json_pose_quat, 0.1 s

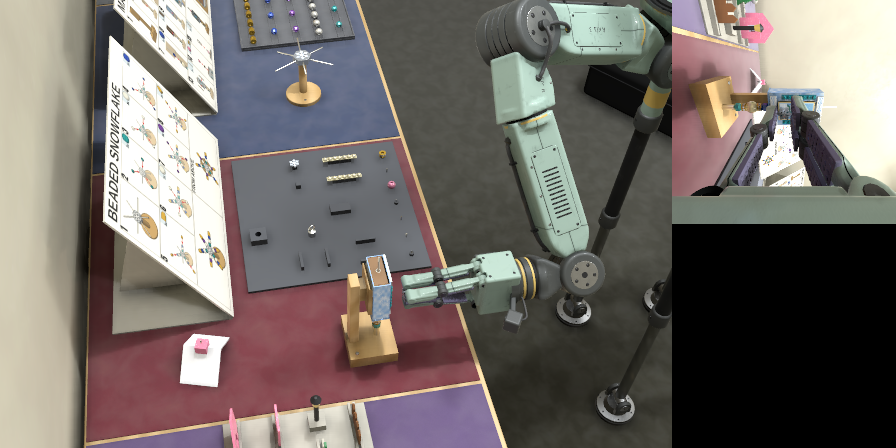R 744 358 114, 100 0 0, 0 0 100, 17. Base. Camera 980 1059 1110, -11 -65 -75, -98 17 0
{"arm": {"position": [0.744, 0.358, 0.114], "rotation": [0.500, 0.500, 0.499, 0.501], "gripper": 0.017}, "base": [0.000, 0.000, 0.000]}

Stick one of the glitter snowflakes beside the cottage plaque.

{"arm": {"position": [0.747, 0.358, 0.114], "gripper": 0.014}}
